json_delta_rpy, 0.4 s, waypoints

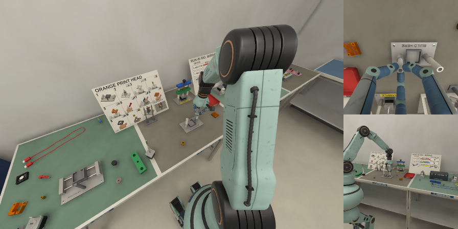R 393 -246 91, 0 1 -100, 50 87 1, 10, tips 0 -14 146, 10 7 146, -11 7 146. Base. Head -31 48. Camera 41 169 652, 57 -34 -74, -52 -86 0

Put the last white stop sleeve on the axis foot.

{"arm": {"position": {"x": 0.3, "y": 0.1, "z": -1.4}, "rotation": {"roll": 0.4, "pitch": 0.0, "yaw": 0.0}, "grip": 0.13, "thumb": {"thumb_x": 0.0, "thumb_y": -5.8, "thumb_z": 0.2}, "index": {"index_x": 4.8, "index_y": 2.6, "index_z": 0.5}, "middle": {"middle_x": -4.8, "middle_y": 2.5, "middle_z": 0.6}}, "base": {"forward": -0.1, "left": 0.1, "turn_left": 0.0}}
